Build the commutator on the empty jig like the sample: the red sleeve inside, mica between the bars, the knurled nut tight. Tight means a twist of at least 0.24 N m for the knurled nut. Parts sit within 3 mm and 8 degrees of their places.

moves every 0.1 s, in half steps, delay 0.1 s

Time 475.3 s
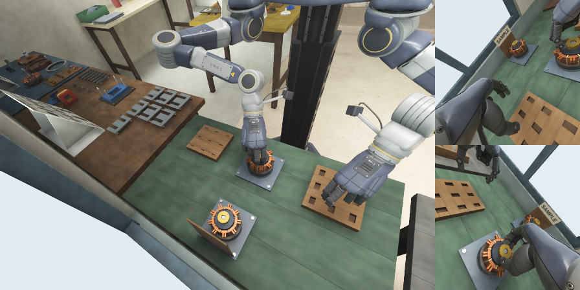C551 R513638347501600500492500400023t514528624i524567625m506566624r490540561l479539555e448569413 L559631307500600500584500554064t515493624i523414625m506414625r490460566l479461560e649609345

hold
Ri497480493m499483493r500501497l500501498
hold
hold
Rr499501499l500501499
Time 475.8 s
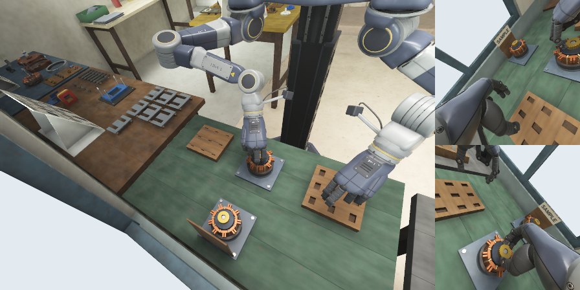C551 R513638347501600500492500400023t514528624i523567625m505565625r490541557l479540552e448569413 L559631307500600500584500554064t515493624i523414625m506414625r490460566l479461560e649609345

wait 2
R500498500500506500500r500501499l500501499
R500498500500510500500
R498498501498512501500
R498498501498512501500
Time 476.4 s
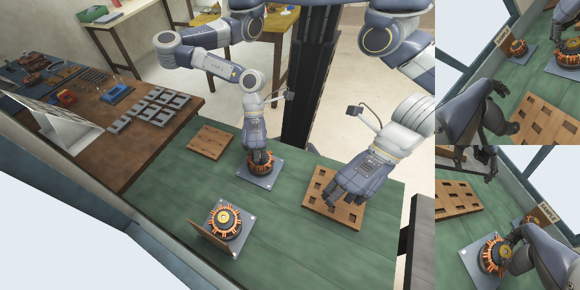C551 R513638347501600500489500401023t513528624i523567625m505565625r490542556l478542551e448569412 L559631307500600500584500554064t515493624i523414625m506414625r490460566l479461560e649609345

R498498501501512502500
R500498500501514502500
R498498501500514500500e511496485
R498498501500512500500t510538483m500482492
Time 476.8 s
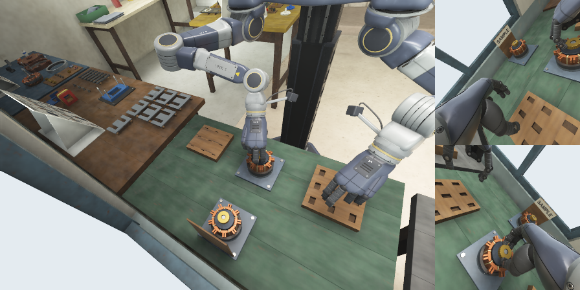C551 R514638347500600500480500402023t511528624i524566625m505566625r490543556l478542551e450570410 L560631307500600500584500554064t515493624i523414625m506414625r490460566l479461560e649609345

R496498502500508500500
hold
hold
Rt512538482
hold
